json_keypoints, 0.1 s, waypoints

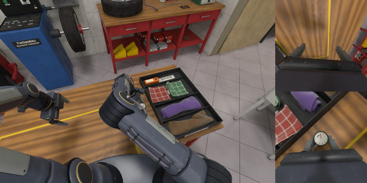R 473 -21 54, -17 -47 -87, -94 34 0, 49. L 354 357 190, 21 -16 -96, 97 17 18, 108. Base. Head 0 52. Camera 48 2 756, 61 0 -79, 0 -100 0
{"right": {"points": [493.3, 35.2, 158.1, 505.7, -32.6, 54.0, 440.8, -9.5, 53.9]}, "left": {"points": [329.0, 375.7, 306.2, 416.5, 368.0, 202.3, 292.3, 345.9, 178.5]}, "base": [0.0, 0.0, 0.000], "head": [0.001, 0.909]}

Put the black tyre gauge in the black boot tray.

{"right": {"points": [501.7, 27.4, 180.7, 516.8, -37.7, 76.7, 458.7, -24.0, 76.8]}, "left": {"points": [329.2, 376.1, 306.2, 416.5, 368.2, 202.1, 292.4, 345.0, 179.0]}, "base": [0.5, -0.4, -0.001], "head": [0.015, 0.906]}
